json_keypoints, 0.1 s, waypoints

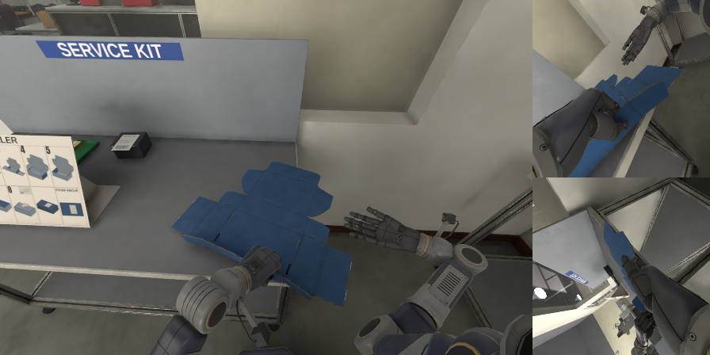R 447 -307 987, 28 79 54, 56 32 -76, 29, tips 55 104 74, 27 143 97, 4 154 102, -17 143 100, -39 120 88. L 329 -30 899, 19 -19 -96, -68 68 -27, 0, tips 16 -41 124, 21 -54 127, 5 -51 125, -12 -47 120, -27 -49 109. Base. Camera 113 -5 1475, 71 -3 -71, -5 -100 0
{"right": {"points": [413.8, -402.7, 922.0, 433.0, -315.3, 1005.7, 460.9, -299.4, 968.1], "thumb": [55.3, 103.9, 74.4], "index": [26.5, 143.2, 97.2], "middle": [4.4, 153.5, 102.0], "ring": [-17.5, 143.0, 100.1], "little": [-39.2, 120.4, 88.4]}, "left": {"points": [306.5, -6.8, 1014.3, 322.7, -22.7, 896.0, 336.3, -36.4, 901.4], "thumb": [16.2, -41.3, 123.7], "index": [20.9, -54.2, 126.6], "middle": [4.7, -51.2, 124.8], "ring": [-11.8, -46.8, 119.7], "little": [-27.0, -48.7, 108.8]}, "base": [0.0, 0.0, 0.000]}

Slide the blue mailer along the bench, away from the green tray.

{"right": {"points": [413.8, -403.4, 922.1, 433.0, -315.8, 1005.6, 460.9, -300.0, 967.9], "thumb": [55.1, 104.0, 74.3], "index": [26.6, 143.1, 97.2], "middle": [4.4, 153.4, 102.2], "ring": [-17.8, 145.1, 96.9], "little": [-40.3, 122.9, 84.9]}, "left": {"points": [306.6, -7.2, 1014.5, 322.6, -23.0, 896.2, 336.1, -36.8, 901.6], "thumb": [11.8, -73.4, 105.7], "index": [18.0, -22.6, 109.7], "middle": [4.8, -49.4, 124.0], "ring": [-11.7, -46.3, 119.4]}, "base": [0.0, -0.1, 0.000]}
